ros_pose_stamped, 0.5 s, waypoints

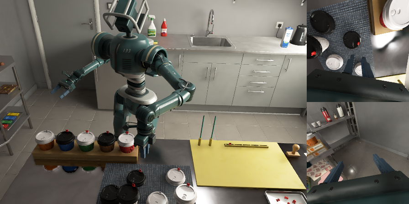R 363 -372 83, 93 0 -37, 0 -100 0, 89. L 492 488 146, 0 0 -100, -98 -18 0, 22. Base. Camera 1119 978 898, -69 -50 -52, -60 80 3
right_pose: {position: {x: 0.3629, y: -0.3715, z: 0.0832}, orientation: {x: 0.828, y: 0.002, z: 0.560, w: 0.001}}
right_gripper: {position: 0.0885}
left_pose: {position: {x: 0.4920, y: 0.4881, z: 0.1460}, orientation: {x: 0.768, y: -0.641, z: 0.001, w: 0.001}}
left_gripper: {position: 0.0218}
base: {forward: 0.0000, left: 0.0000, turn_left: 0.000}

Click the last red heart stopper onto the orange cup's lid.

right_pose: {position: {x: 0.3623, y: -0.3713, z: 0.0836}, orientation: {x: 0.828, y: 0.002, z: 0.560, w: 0.001}}
left_pose: {position: {x: 0.4910, y: 0.4879, z: 0.1460}, orientation: {x: 0.767, y: -0.642, z: 0.001, w: 0.001}}
base: {forward: -0.0343, left: 0.0518, turn_left: 0.292}
